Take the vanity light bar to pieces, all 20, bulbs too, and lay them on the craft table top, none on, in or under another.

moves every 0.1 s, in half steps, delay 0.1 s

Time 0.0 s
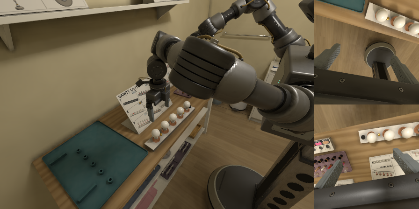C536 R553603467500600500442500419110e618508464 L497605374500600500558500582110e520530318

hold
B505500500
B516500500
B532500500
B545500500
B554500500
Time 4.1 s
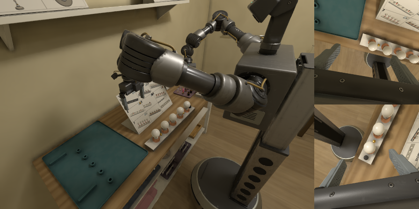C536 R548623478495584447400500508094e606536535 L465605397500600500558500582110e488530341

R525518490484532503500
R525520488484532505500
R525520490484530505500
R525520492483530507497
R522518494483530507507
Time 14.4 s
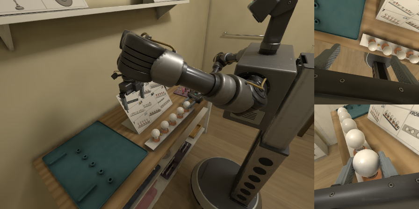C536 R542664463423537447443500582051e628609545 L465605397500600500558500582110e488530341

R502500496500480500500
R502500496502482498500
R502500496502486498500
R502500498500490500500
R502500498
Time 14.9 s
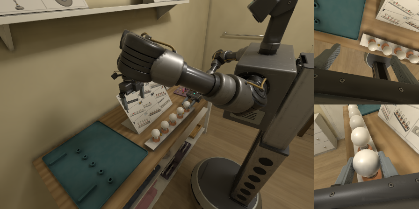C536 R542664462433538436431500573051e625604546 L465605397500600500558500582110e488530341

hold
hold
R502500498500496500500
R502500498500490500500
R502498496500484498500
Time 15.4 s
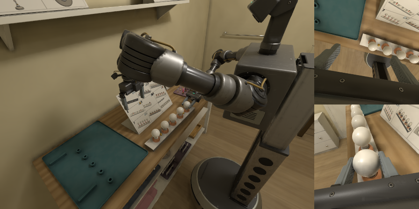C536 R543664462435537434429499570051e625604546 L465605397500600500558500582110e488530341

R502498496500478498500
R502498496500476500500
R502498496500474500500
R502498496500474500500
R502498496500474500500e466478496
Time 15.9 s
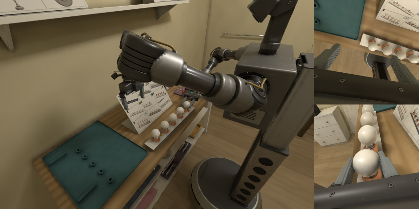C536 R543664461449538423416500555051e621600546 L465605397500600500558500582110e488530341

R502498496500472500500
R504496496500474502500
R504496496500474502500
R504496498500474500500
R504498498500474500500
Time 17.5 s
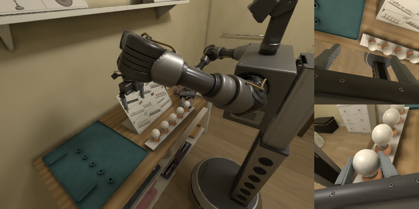C536 R545664461485537409401500517051e604593541 L465605397500600500558500582110e489531341

R500502500500482500500
R502502500500478500500
R502504498502474502500
R504504498502472502500
R504504500500472502500
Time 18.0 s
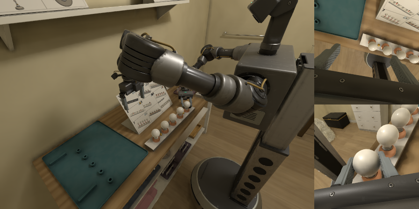C536 R546664461502537407400500499051e597591538 L465605397500600500558500582110e489531341

R504504500500472502500
R504504500502472500500
R504504500502472502500
R504504500500472502500
R504504500500474502500
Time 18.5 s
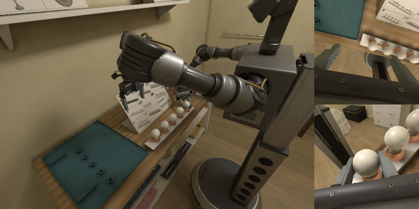C536 R547664461524537410403500474051e586588530 L465605397500600500558500582110e489531341

R504506500502476502500
R502506500502480502500
R502506500500488500500
R500506500500494502500
hold
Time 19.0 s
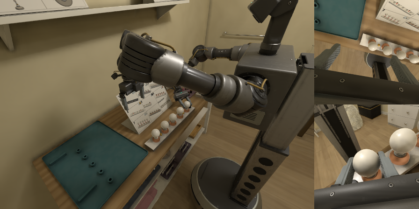C536 R547664461538537415409501459051e577586522 L465605397500600500558500582110e489531341

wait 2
R500504498
hold
R500502498
R498500498
R498498498
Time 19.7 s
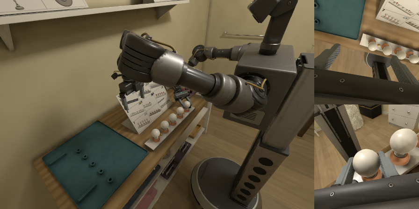C536 R548664461539537416409500458051e577586521 L465605397500600500558500582110e489531341

R498496498
R498494498
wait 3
R498498498
hold
R500500498
R500502498
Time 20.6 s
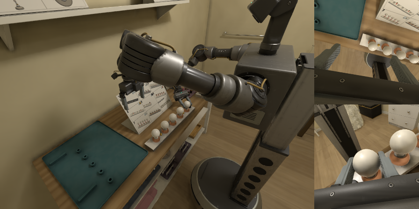C536 R548663461539538416409501458051e577585521 L465605397500600500558500582110e489531341

R500504498
hold
R500502498
hold
hold
R500502496500500500514
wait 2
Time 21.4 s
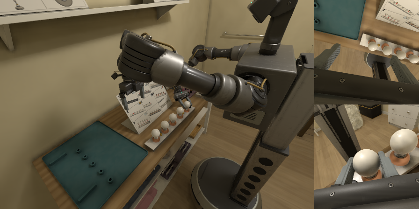C536 R548664461539538416409500458051e577586521 L465605397500600500558500582110e489531341

hold
hold
hold
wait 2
R500500502504502502500
R498502504510506505500
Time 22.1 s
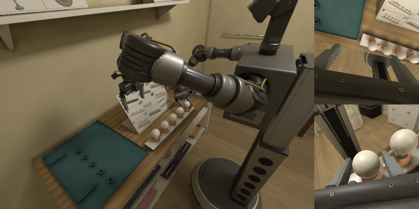C536 R548664460538538416409500458065e577586521 L465605397500600500558500582110e489531341

R496502504518512507500
R496502504523518510500
R498502504527520510500e524460528
R498504504529520510500
R496504504530520508500e526472526
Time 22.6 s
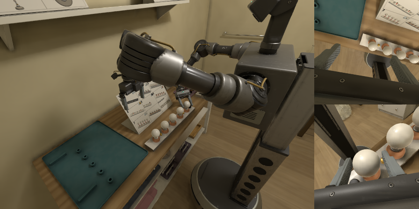C536 R547665461525555420404500471065e580578526 L465605397500600500558500582110e488530341

R496506504532522508500e526478524
R496502504532522506500e527482522
R496498506532520506500e519480515
R500506504532520504500e513490511
R496498504532522504500
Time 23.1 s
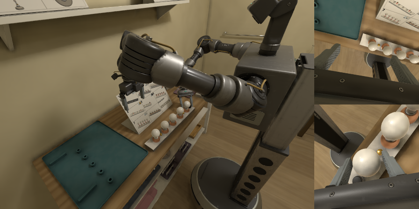C536 R546666462507576435401500489065e586573531 L465605397500600500558500582110e489531341

R500502504532522500500
R498502504532520500500
R498502504532520498500
R500502502532520498500
R500500504532520496500
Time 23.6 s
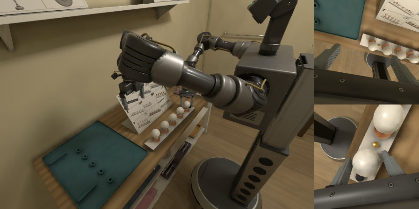C536 R545667464497591459400500507065e584566529 L465605397500600500558500582110e489531341

R500502504532520496500
R500502504532522494500
R500502504530522494500
R500500504531520492500
R502502504529518492500
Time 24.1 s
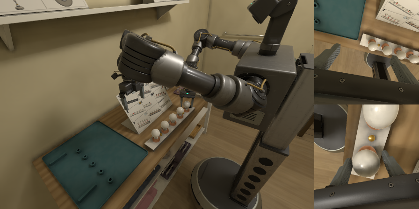C536 R545667465496599486403500526065e574560517 L465605397500600500558500582110e489531341

R502502502522514494500
R502500502514512495500
R502498502506520496500
R500500502502534498500
R500500502500560500500
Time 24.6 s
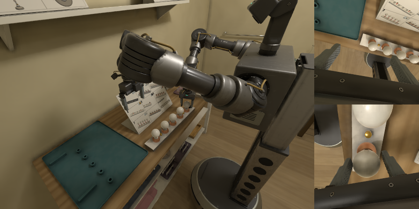C536 R545667465500600500409500541065e567557507 L465605397500600500558500582110e489531341

R500500500500584500500
R502500500500600500500
R502500498500608500500e501514510
R502500500500608500500
R500500500500610500500
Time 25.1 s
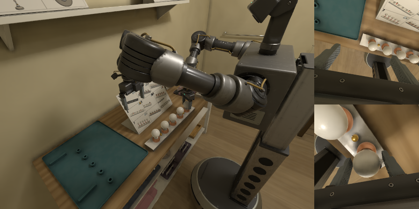C536 R545667465500600500465500594065e568561509 L465605397500600500558500582110e489531341

R500502500500610500500
R500500502500610500500e503516508
R500500502500610500500
R500500500500610500500
R502500498500610500500
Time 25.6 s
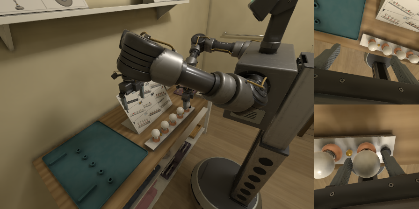C536 R545667465500600500557500582065e569565512 L465605397500600500558500582110e488530341

R500498498500610500500e502514504
R500500500500610500500 Le502504500
R500500500500610500500e500504500
R502502500500610500500
R500496500500610500500e500504502
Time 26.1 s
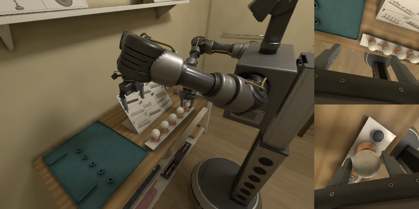C536 R545667465500600500600500499065e570570513 L465605397500600500558500582110e488530341

R502502500500610500500 Le504508500
R500498500500610500500
R502502500500610498500e504518504
R498496500500608500500e500492498
R500500500500606500500e496486496 Le504500502
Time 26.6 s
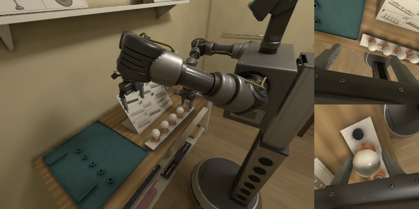C536 R545667465500600500556500417065e570573514 L465605397500600500558500582110e488530341

R500498500500598500500
R498498500500576500500
R502504500500552500500
R500500500500526500500
hold
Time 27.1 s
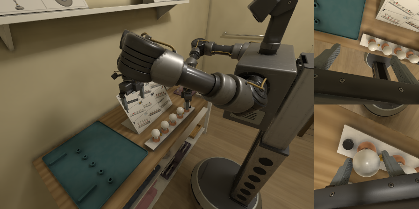C536 R545667465500600500492500400065e570573514 L465605397500600500558500582110e488530341

hold
hold
R500500500500500500496
hold
R500500500500500500496
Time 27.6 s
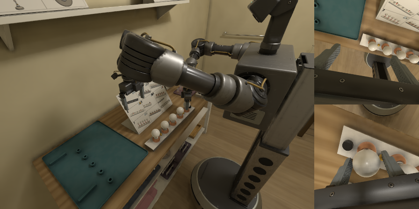C536 R545667465500600500491500400061e570573514 L465605397500600500558500582110e488530341

R500498500500500500496
hold
R500500500500500500496
hold
R502500500500500500496
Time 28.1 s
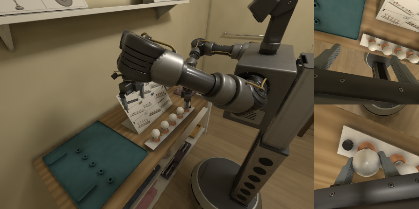C536 R545667465500600500491500400053e570573514 L465605397500600500558500582110e488530341

hold
R500500500500500500496
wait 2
R502500500500486500500
R502500500500470500500e500490500
R502500500500444500500
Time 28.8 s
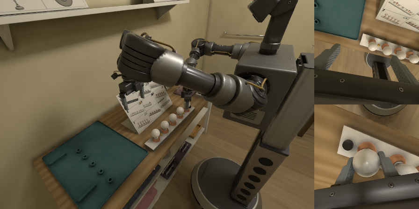C536 R545667465500600500493500400051e570573514 L465605397500600500558500582110e488530341

R502498500500424500500
R500500500500408500500e498484496
R500500500500402500500 Le496494500
R500500500500402500500
R500500500500402500500
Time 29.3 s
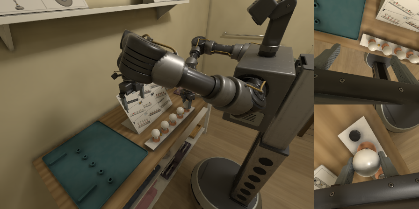C536 R545667465500600500557500418051e570569513 L465605397500600500558500582110e489531341

R500500500500404500500
R502498500500412500500
R502498500500432500500
R500498500500454500500
R500498500500476500500
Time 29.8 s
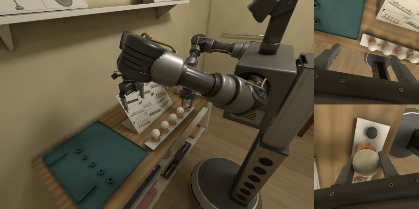C536 R546667465500600500598500481051e569566512 L465605397500600500558500582110e489530341

Re498492496
hold
hold
hold
R500498500500488500500
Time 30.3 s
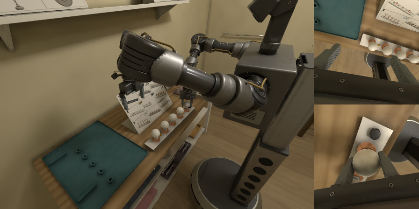C536 R545667465500600500600500491051e569565512 L465605397500600500558500582110e488530341

R502498502500470500500
R502498500500444500500
R502496500500424500500
R500494500500410500500e497478488
R500494500500404500500
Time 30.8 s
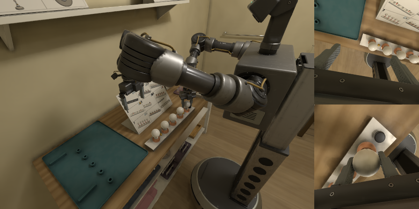C536 R546667465500600500597500526051e569564511 L465605397500600500558500582110e488530341

R500494500500400500500
R500494500500400502500
R500496500500404502500e497478488
R500496500500412502500
R500496500500432500500
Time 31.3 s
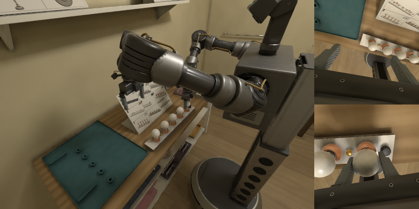C536 R546666465500600500544500590051e568559509 L465605397500600500558500582110e489531341

R500498502500454500500
R498498502500476500500
hold
R500498500
hold
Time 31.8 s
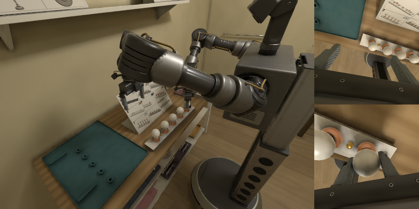C536 R545666465500600499509501600051e568557508 L465605397500600500558500582110e489531341

hold
R500500500500488500500
R502500500500470500500
R502500500500446500500
R500500498502426500500
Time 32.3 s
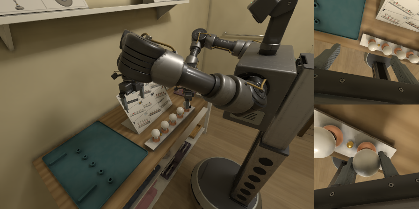C536 R545666465500600500500500600051e568557507 L465605397500600500558500582110e489531341

R500502500502412500500e493484483
R498502500500406500500
R498500500500406500500
R500498500500406500500e500494496
R500498502500404502500e502500504
